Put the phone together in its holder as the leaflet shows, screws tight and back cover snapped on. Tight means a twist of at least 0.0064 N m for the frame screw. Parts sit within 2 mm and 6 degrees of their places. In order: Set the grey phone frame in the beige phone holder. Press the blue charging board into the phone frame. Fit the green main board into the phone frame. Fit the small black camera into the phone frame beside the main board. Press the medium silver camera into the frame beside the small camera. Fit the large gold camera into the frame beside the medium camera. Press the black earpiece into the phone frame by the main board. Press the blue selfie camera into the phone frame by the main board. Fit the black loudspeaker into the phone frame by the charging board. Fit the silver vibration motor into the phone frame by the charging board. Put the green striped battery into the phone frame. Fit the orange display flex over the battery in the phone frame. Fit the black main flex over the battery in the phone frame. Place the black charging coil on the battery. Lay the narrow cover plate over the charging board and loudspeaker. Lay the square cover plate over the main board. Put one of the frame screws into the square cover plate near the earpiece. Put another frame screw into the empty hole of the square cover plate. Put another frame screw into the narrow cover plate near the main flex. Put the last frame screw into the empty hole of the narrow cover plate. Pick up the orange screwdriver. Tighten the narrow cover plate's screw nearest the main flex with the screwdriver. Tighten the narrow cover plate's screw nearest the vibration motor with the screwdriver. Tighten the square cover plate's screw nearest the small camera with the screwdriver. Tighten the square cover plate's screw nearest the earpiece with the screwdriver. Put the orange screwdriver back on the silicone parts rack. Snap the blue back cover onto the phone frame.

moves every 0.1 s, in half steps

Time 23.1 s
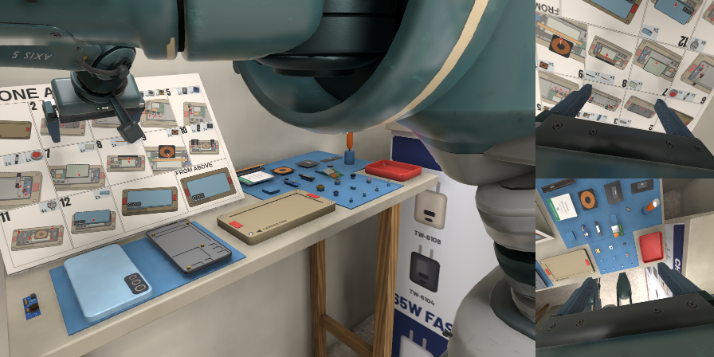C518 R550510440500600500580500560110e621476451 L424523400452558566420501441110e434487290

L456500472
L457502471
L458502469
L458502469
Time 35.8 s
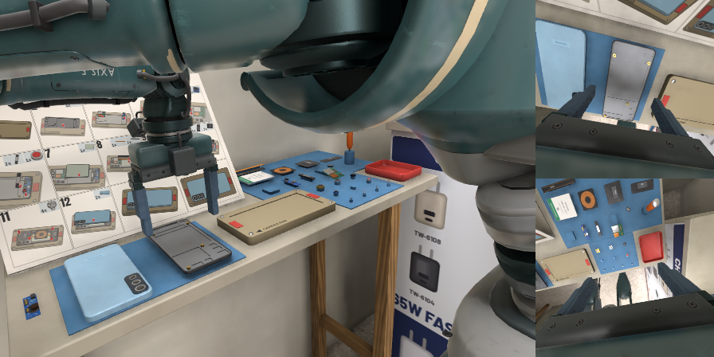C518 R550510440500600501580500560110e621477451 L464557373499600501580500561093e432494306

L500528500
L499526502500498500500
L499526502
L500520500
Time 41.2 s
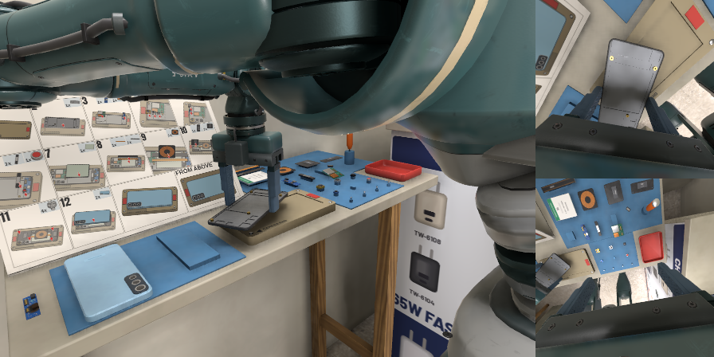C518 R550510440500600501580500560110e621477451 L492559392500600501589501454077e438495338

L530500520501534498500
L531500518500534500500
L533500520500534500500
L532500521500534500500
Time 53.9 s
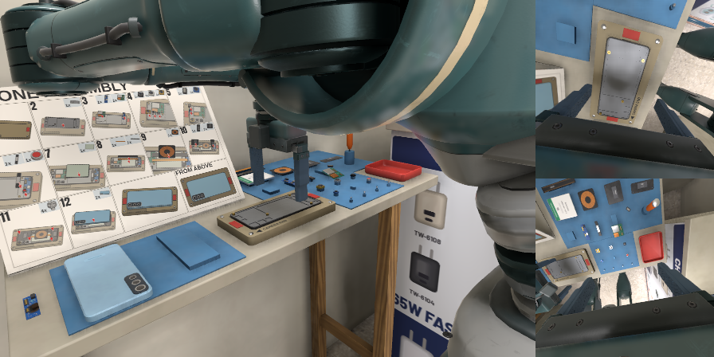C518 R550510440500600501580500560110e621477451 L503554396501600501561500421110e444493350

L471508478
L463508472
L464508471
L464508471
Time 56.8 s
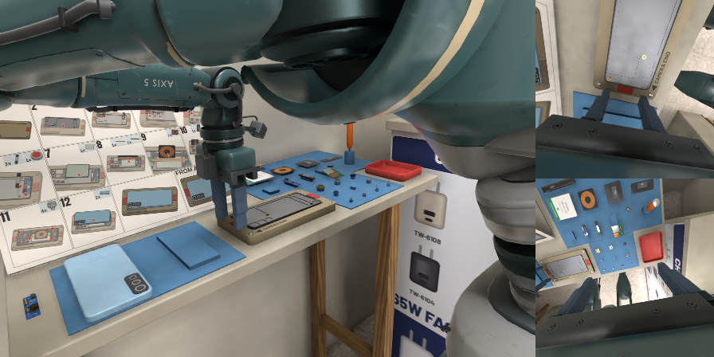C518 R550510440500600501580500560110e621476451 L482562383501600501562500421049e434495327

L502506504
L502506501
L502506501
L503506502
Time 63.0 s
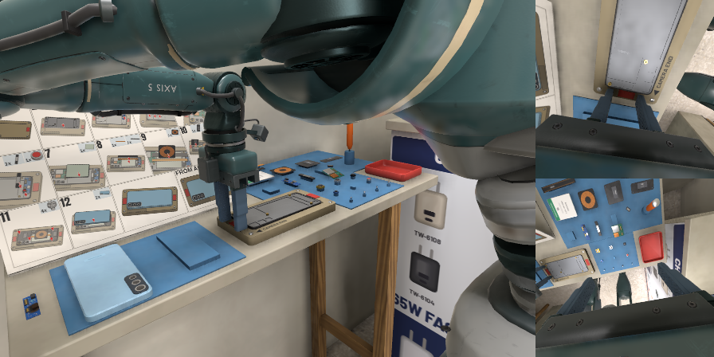C518 R550510440500600501580500560110e621476451 L483564385501600501562500421040e435496328

L502500501
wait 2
L502498501
hold
L502500501
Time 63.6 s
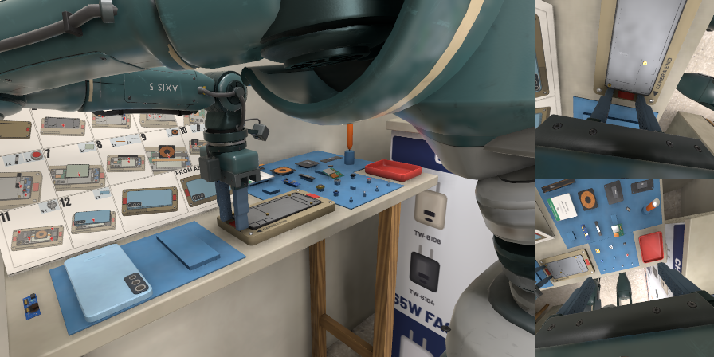C518 R550510440500600501580500560110e621476451 L483563385501600501561500421040e435496329

hold
L502500501
L502500501
hold
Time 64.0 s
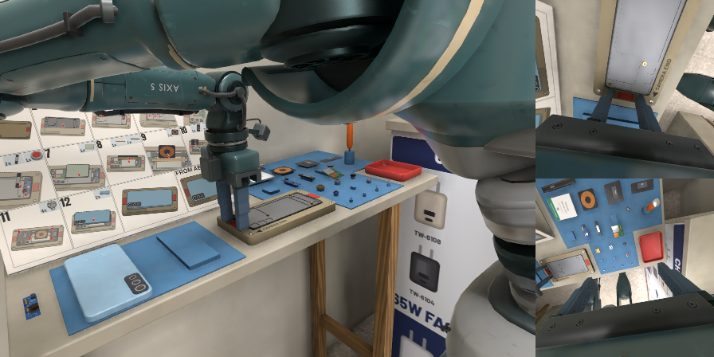C518 R550510440500600501580500560110e621476451 L484563385501600501562500421040e435497329

hold
hold
L502502501
hold
hold
hold
L502500501
hold
L500500500
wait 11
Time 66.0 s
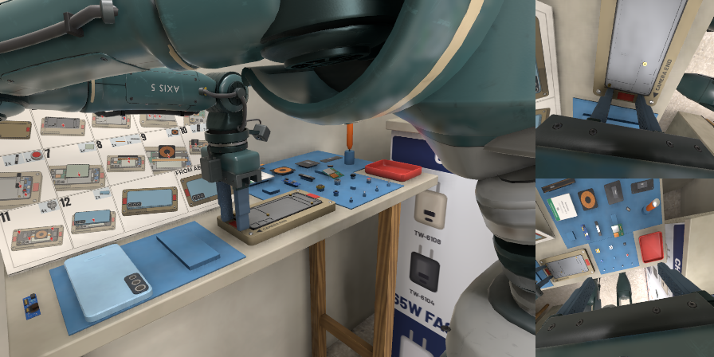C518 R550510440500600501580500560110e621476451 L484564385501600501562500421040e435497329

L500498500501500498540
L498498499501500498540
L498498499501500498540
L497496498500500500540
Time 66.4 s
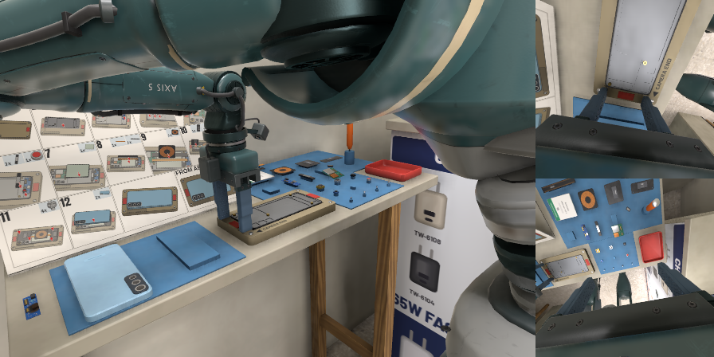C518 R550510440500600501580500560110e621476451 L483563385502600501562500421064e435497328

L494492495500500500532
L489488492
L486488492
L486488492
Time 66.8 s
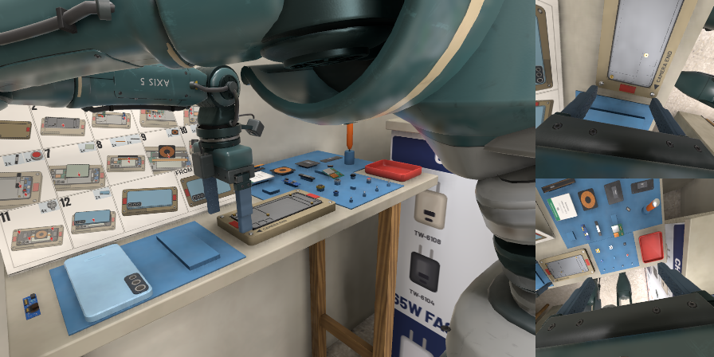C518 R550510440500600501580500560110e621476451 L481561383502600502562500421092e434495326

L487488490
L486488489
L486488489
L487488490
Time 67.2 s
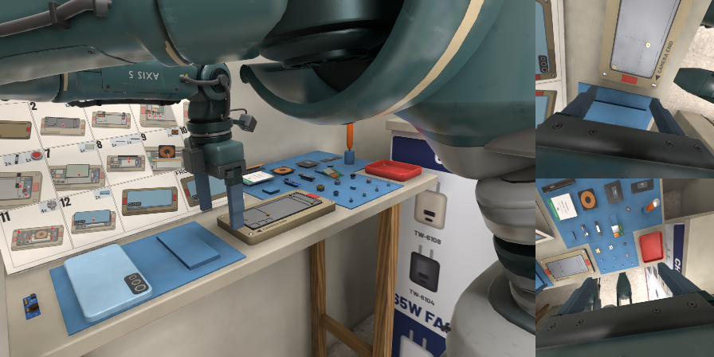C518 R550510440500600501580500560110e621476451 L479559382502600502562500421092e433494322

L491494496
L496498499
L498500499
hold
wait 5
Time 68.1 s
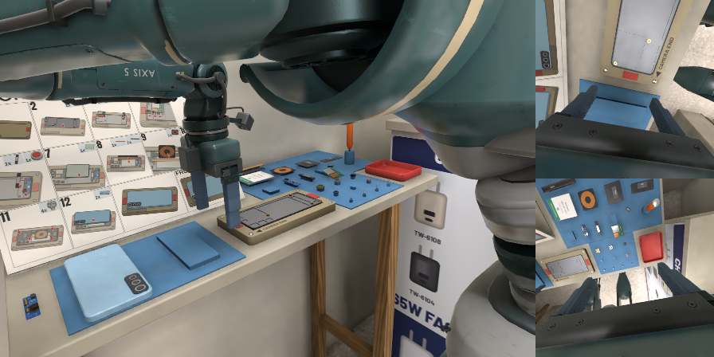C518 R550510440500600501580500560110e621476451 L477558381502600501562500421092e433493320

R490514503e492514501 L490498493500488500500e496508485
R484528505 L479496484500474500500
R480534507 L473494480500468500500
R478532506 L473492480502466501500
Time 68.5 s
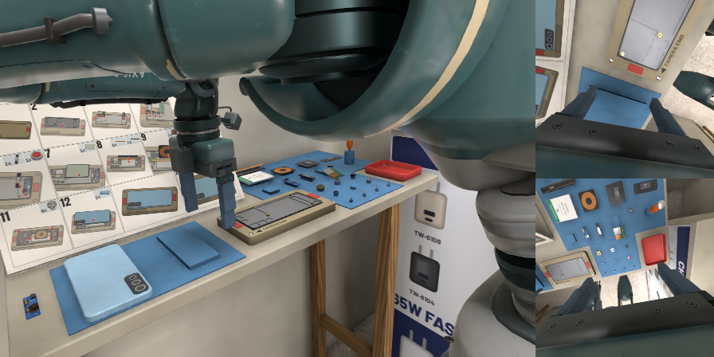C518 R547515441500600500580500560110e619479451 L474557378501600502573500431092e432494315

R480536507 L474496481500468500500
R478536509 L474498481500468500500
R480534507 L472496481500468500500
R480532507 L472496481500468500500
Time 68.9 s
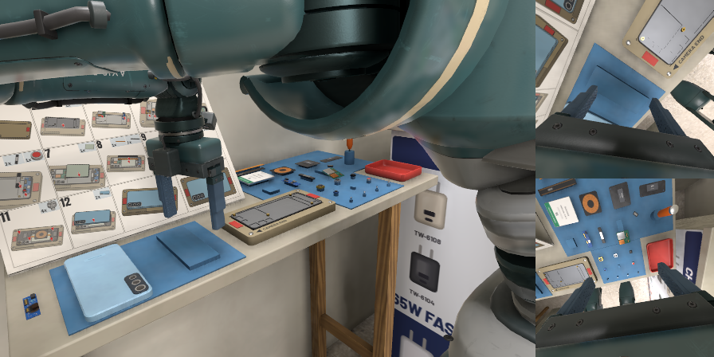C518 R542522443500600500580500560110e616482453 L468556374501600502587501451092e432494308

R481534506 L473496480500468500500
R478534506 L474496481500468500500
R478534506 L474496481500468500500
R479532504 L473496482497468500500
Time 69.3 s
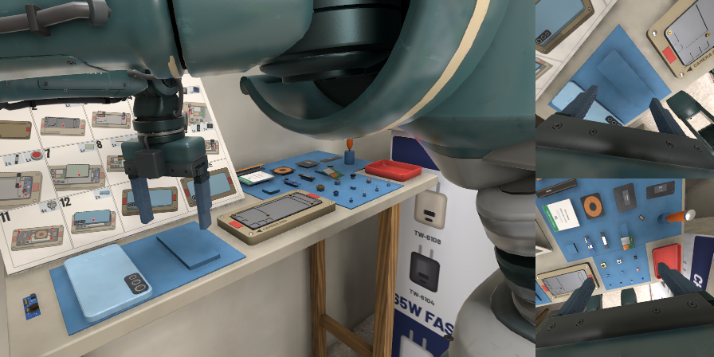C518 R538529444500600500580500560110e612485454 L462555370500600503596501473092e432494301

R480534507500498500500 L473496482497466500500
R478534509 L473496482500468500500
R478534509 L473496480500468500500
R480534507 L474496481500468500500
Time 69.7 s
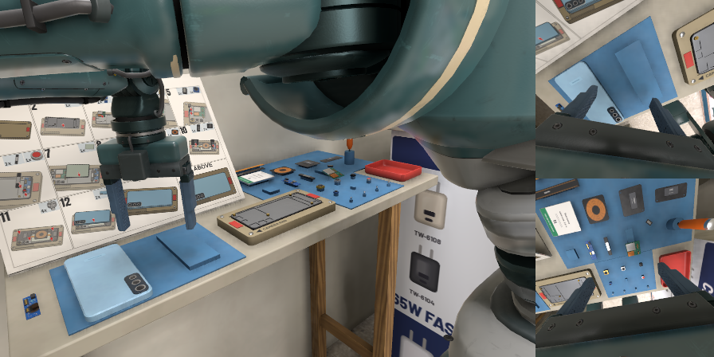C518 R533537446500600500579500561110e608488454 L456554366500600502600500497092e433493295

R480534507 L476496482500468500500e505490474
R478534509 L474496481500468500500
R478532509 L474496481500468500500
R480534507 L476496479500468500500
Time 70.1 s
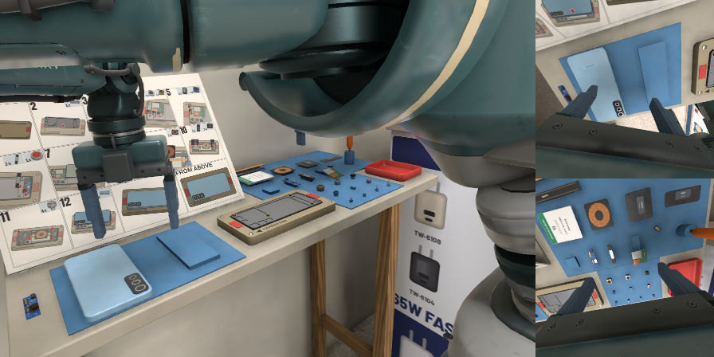C518 R529543447500600500579500561110e604491454 L451553363499600502598500518092e434492289

R480534507 L474496478500468500500
R480534507 L473496480499468502500
R478534506 L473498480499468502500
R480534507 L473496480500468500500
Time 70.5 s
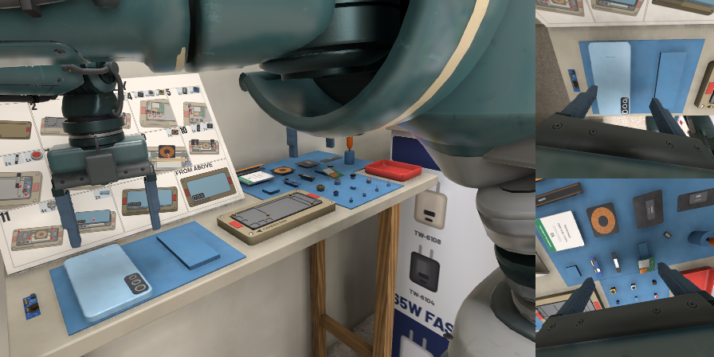C518 R524551449500600500580500561110e599494454 L445553358498600501590501543092e436491283

R488522503 L473496480500468500500
L475494484500470500500
L484496491500480500500
hold
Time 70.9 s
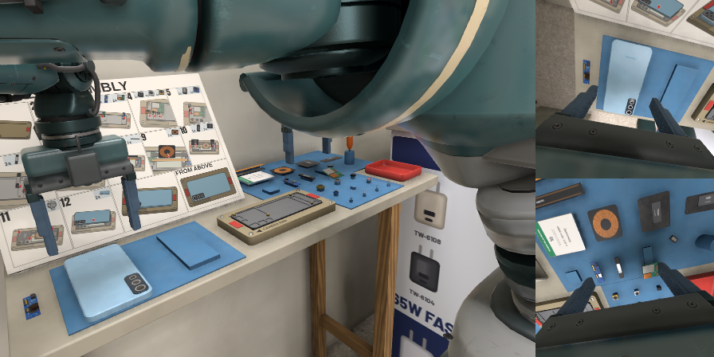C518 R523554449500600500579500561110e598495454 L440552355499600501579500561092e437491279

hold
hold
hold
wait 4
R487506490500500500460
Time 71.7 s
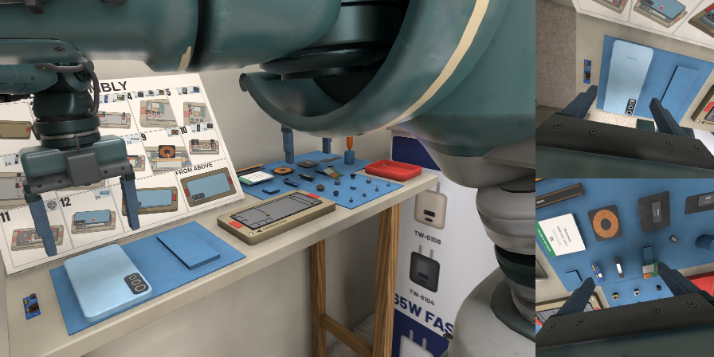C518 R523554449500600500579500561110e598495454 L440552355498600501579500561092e437491279

R477512480500500500460
R472514474500500500460
R471514476500500500460
R471514476500500500460
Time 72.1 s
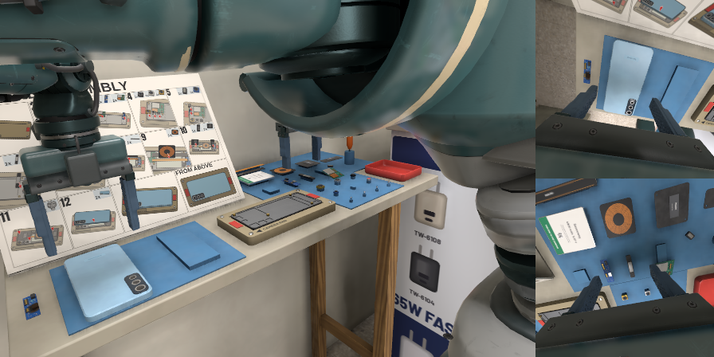C518 R517557445500600500579500561079e592497454 L440552355498600501579501561092e437491279

R472514474500500500460
R472514474500500500460
R474516478500500500464e472502494
R484514488
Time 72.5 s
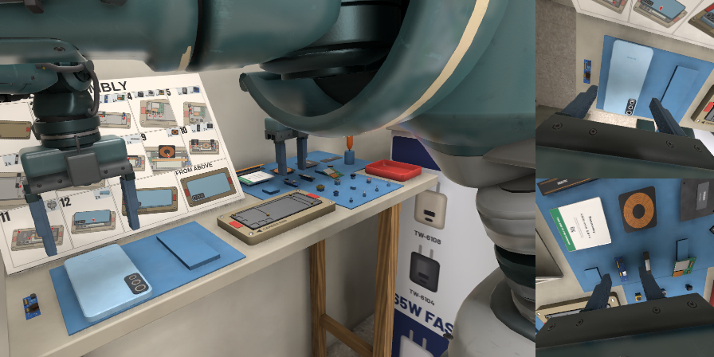C518 R511560440500600500579500561043e585498452 L440552355498600501579501561092e437491279

R494510495
R500510500
R500510500
R500508500
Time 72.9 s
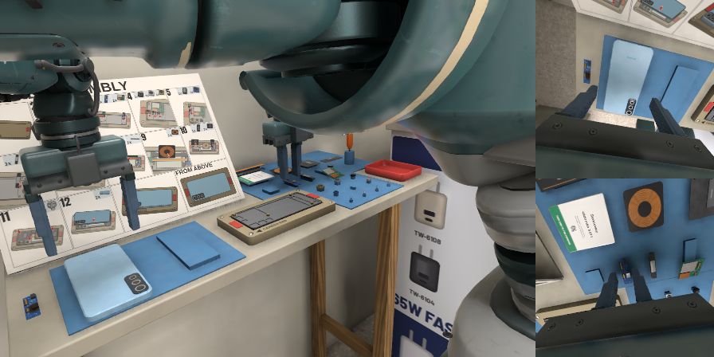C518 R511562439500600500579500561025e584499452 L440552355499600501579501561092e437491279

hold
hold
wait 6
R499504502
R499508502
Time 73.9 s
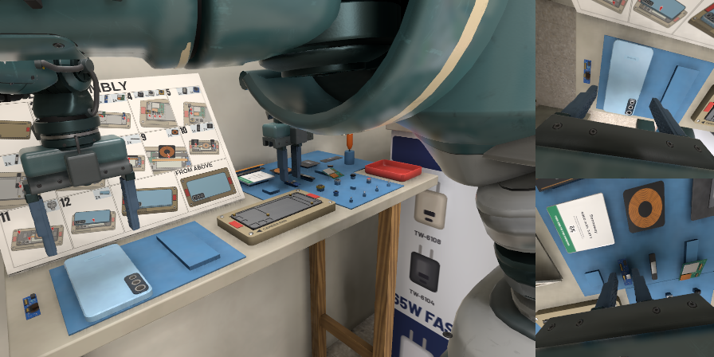C518 R511563439500600500579500561025e584499452 L440552355498600501579500561092e437491279

R502510501
R502510501
R502508501
R500506500
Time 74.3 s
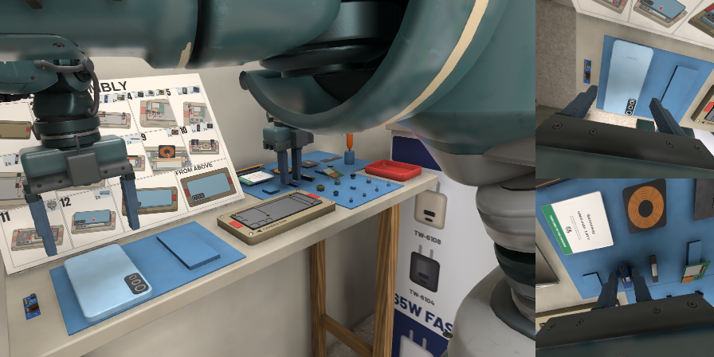C518 R511565439500600500579500561025e584500452 L440552355498600501579500561092e437491279

R500506500
hold
R502502501
hold
R500502500
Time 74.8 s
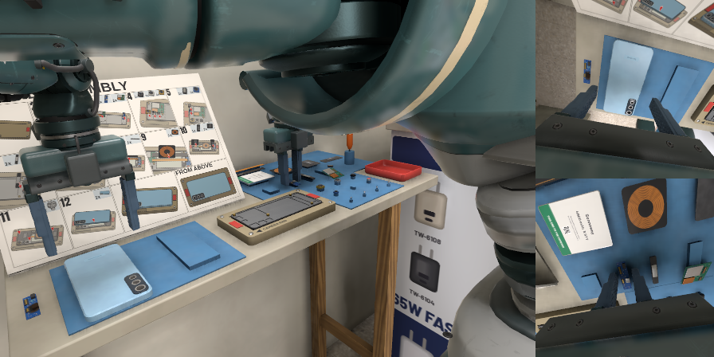C518 R511566439500600500579500561025e584500452 L440552355498600501579500561092e437491279

hold
R500500500
hold
hold
R500500500500500500485
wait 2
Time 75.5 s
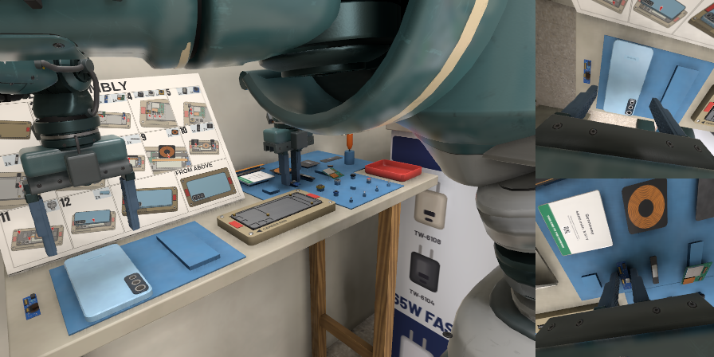C518 R511566439500600500579500561020e584501452 L440552355498600501579500561092e437491279

hold
hold
hold
R500500500500500500495
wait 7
R500496500
R500492500
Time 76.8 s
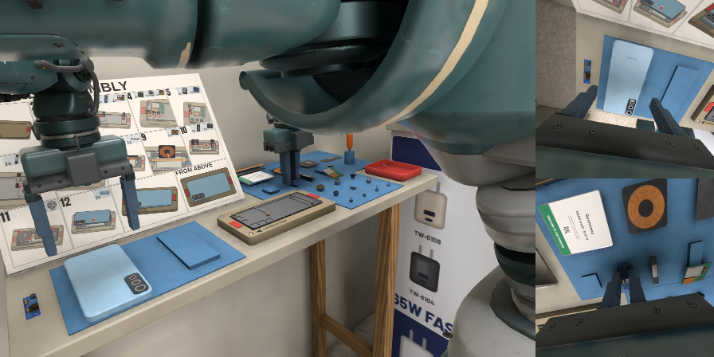C518 R511566439500600500579500561014e584500452 L440552355498600501579500561092e437491279

R500490500
R498490499
R499488494
R501486488
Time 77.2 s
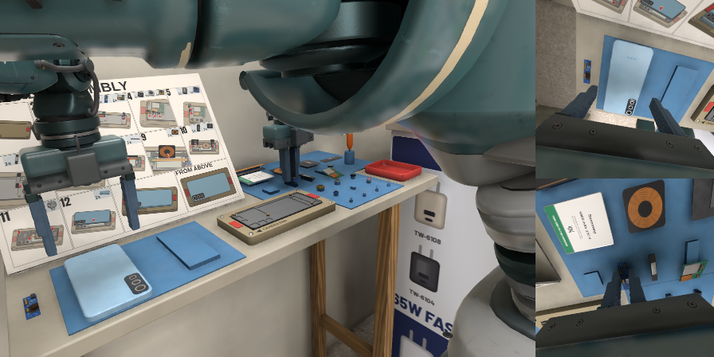C518 R511563439500600500579500561014e584499452 L440552355498600501579500561092e437491279

R502486487
R502486487499500502500
R502486487
R504486485
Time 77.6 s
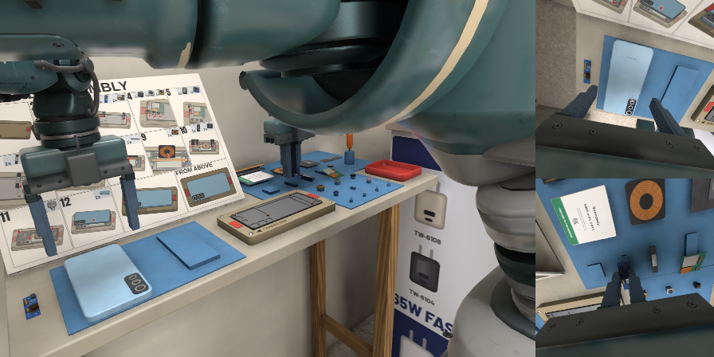C518 R511561437499600500579500561014e585498452 L440552355499600501579500561092e437491279

R505492474
R505498464
R505502456
R506500455
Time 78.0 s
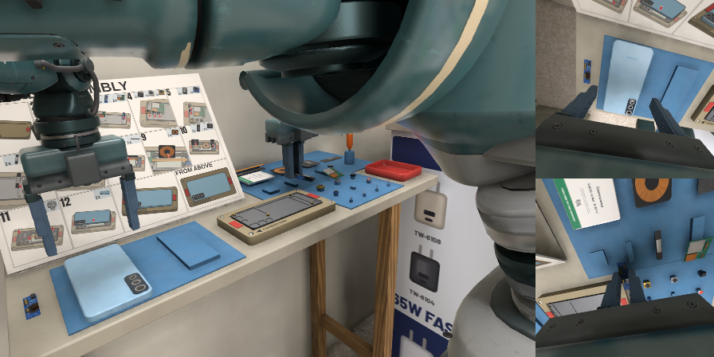C518 R512559429499600500579500561014e584498452 L440552355499600501579500561092e437491279

R508500456
R507500458
R505500456
R505498456
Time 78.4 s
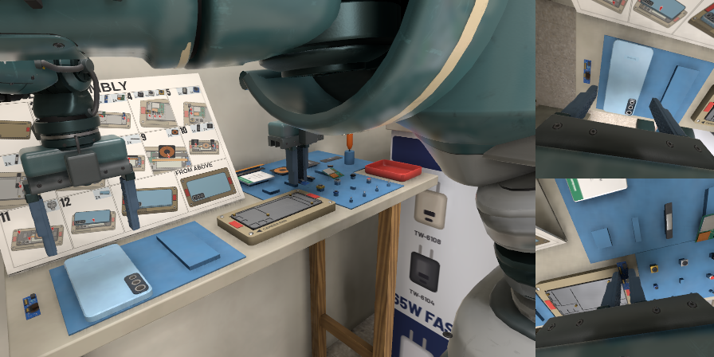C518 R514559420499600500579501561014e582499452 L440552355498600501579501561092e437491279

R505498456
R504500461
R503504472
R503508482
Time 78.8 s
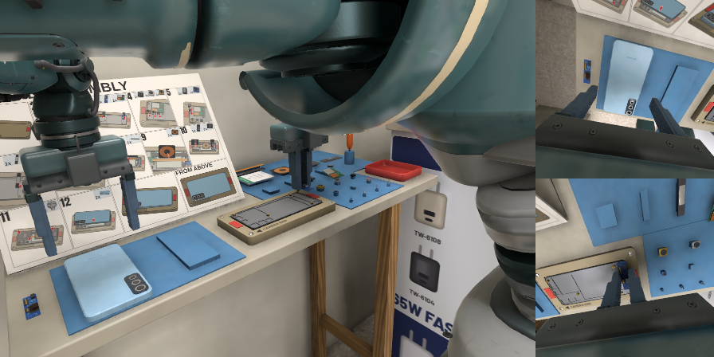C518 R514559412499600500579500561014e580499451 L440552355498600501579500561092e437491279

R504510488
R503510490
R502510494
R500508497
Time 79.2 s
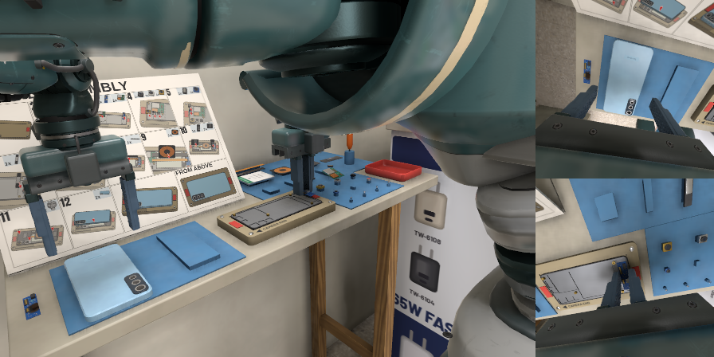C518 R515561410499600500579500561014e579501451 L440552355498600501579500561092e437491279

R500506500
R500506500
hold
hold
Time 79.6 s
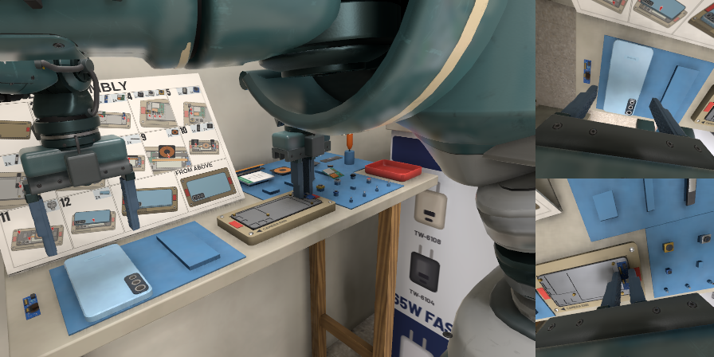C518 R515562410499600500579500561014e579501450 L440552355498600501579500561092e437491279

hold
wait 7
R499500502
R499502502
hold
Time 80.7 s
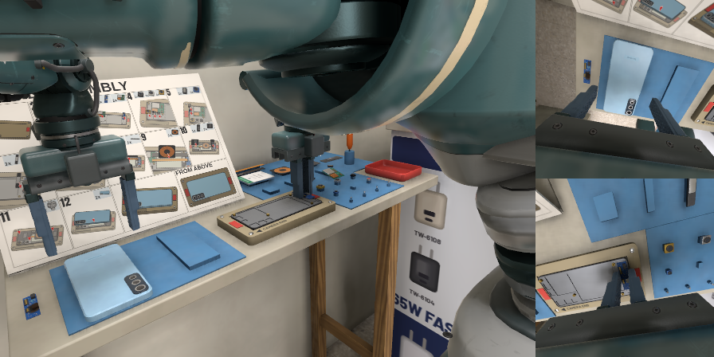C518 R515563410499600500579501561014e579501450 L440552355498600501579500561092e437491279

hold
hold
R502500501
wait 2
R500502500
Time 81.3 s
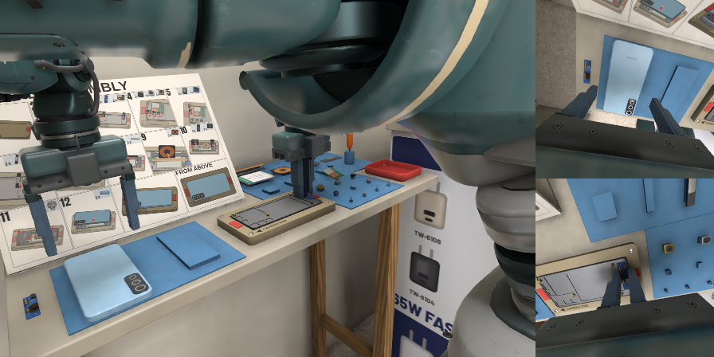C518 R515563410499600500579501561014e579501450 L440552355498600501579500561092e437491279

hold
R500502500
R500502500
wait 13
R500500500500500500515
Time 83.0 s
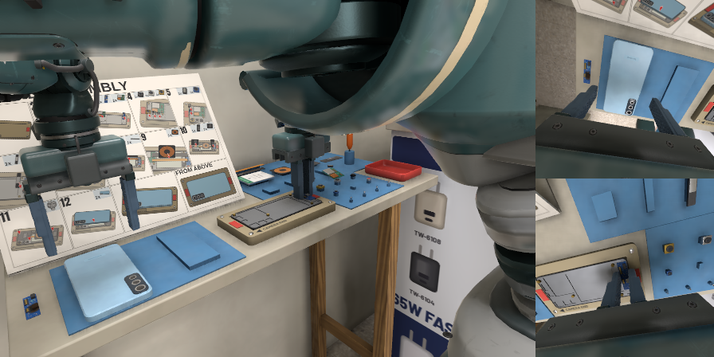C518 R515563410499600500579500561014e579502450 L440552355498600501579500561092e437491279

R500498500500500500506
hold
hold
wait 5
R500498500
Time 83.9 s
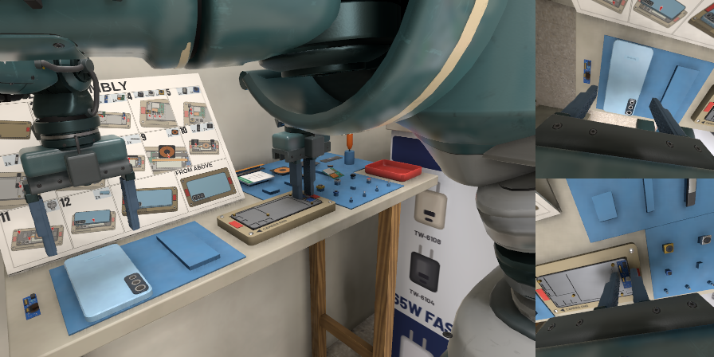C518 R515563410499600500579500561020e579501450 L440552355498600501579500561092e437491279

R500496500
R500494500
R500494500
R502494501
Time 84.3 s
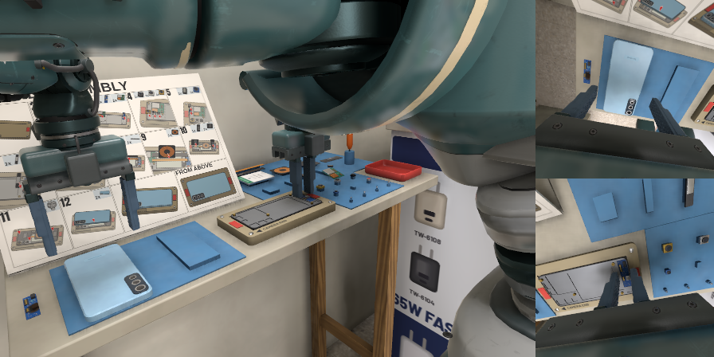C518 R515562410499600500579501561020e579501451 L440552355498600501579500561092e437491279

R502496501
hold
hold
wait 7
R500500500500500500487
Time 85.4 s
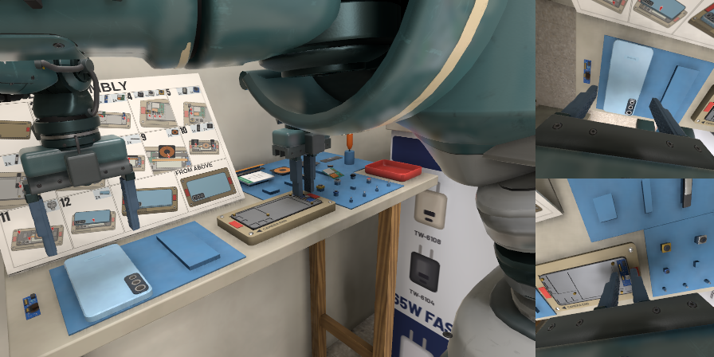C518 R515561410499600500579500561020e580501451 L440552355498600501579500561092e437491279

hold
hold
hold
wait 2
R498500499
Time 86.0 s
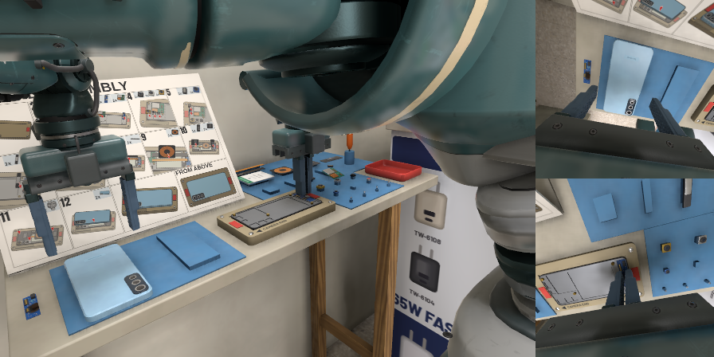C518 R515561410499600500579500561004e580501451 L440552355498600501579500561092e437491279

R498502499
R500502500
hold
R500502500
R500504500
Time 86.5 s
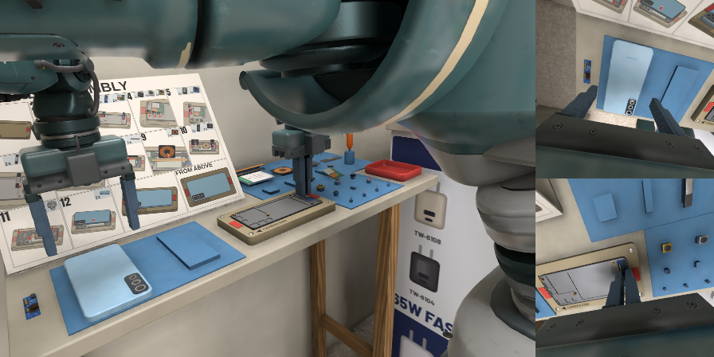C518 R515562410499600500579500561004e579501451 L440552355498600501579500561092e437491279

hold
R500502500
hold
R500502500
R500502500
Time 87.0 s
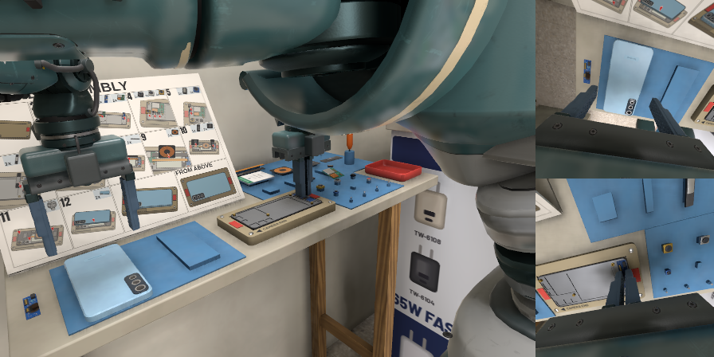C518 R515562410499600500579500561004e579501451 L440552355498600501579500561092e437491279

R500502500
R500502500
R500502500
R500502500
hold
